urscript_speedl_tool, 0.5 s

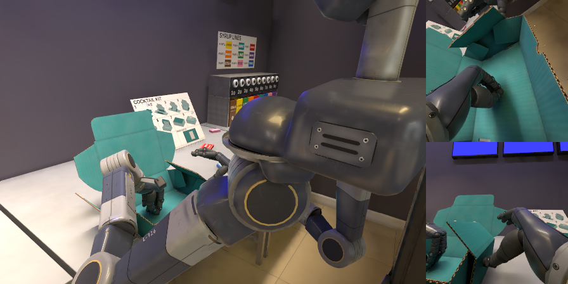R -33 385 866, -94 33 -7, -32 -79 52, 96, tips 14 -8 123, 21 106 124, 4 106 125, -13 106 121, -28 103 103. L -161 471 723, 2 100 6, -37 7 -93, 0, tips 15 -48 122, 22 -52 125, 6 -49 124, -13 -51 122, -27 -53 109. Base. Camera 1368, 1 31 95, 100 -4 0

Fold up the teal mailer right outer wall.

speedl(in_tool([0.008, 0.000, 0.009, 0.06, 0.01, -0.03]), a=5) # right
rq_move(0) # right
set_thumb([0.002, -0.002, -0.001]) # right
set_index([0.000, 0.000, 0.000]) # right
set_middle([0.000, 0.000, 0.000]) # right
set_ring([0.000, 0.000, 0.000]) # right
set_little([0.000, 0.000, 0.000]) # right
speedl(in_tool([0.000, 0.000, 0.000, 0.00, 0.00, 0.00]), a=5) # left
rq_move(255) # left
set_thumb([0.000, 0.000, 0.000]) # left
set_index([0.000, 0.000, 0.000]) # left
set_middle([0.000, 0.000, 0.000]) # left
set_ring([0.000, 0.000, 0.000]) # left
set_little([0.000, 0.000, 0.000]) # left
set_base([0.000, 0.000, 0.000])
